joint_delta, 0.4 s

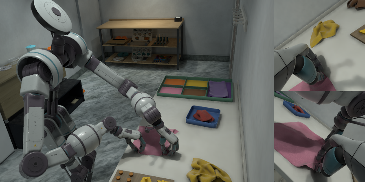R joints 29 50 -51 127 -1 -64 62, 535 -148 24, 21 3 -98, 97 12 21, 11, tips 22 43 153, 30 74 155, 6 75 155. L joints 63 9 -66 82 21 -78 55, 718 -158 22, -11 1 -99, -99 12 11, 8, tips 22 -43 154, 30 -70 155, 6 -72 154. Torso joints 530. Base. Camera 842 -1306 1024, -21 87 -45, 98 20 -7

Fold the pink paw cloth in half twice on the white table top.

R491506502510495498504510t500493500i500505500m500502500 L504495502488501505496508t500503499i500492500m500496500 B500500500
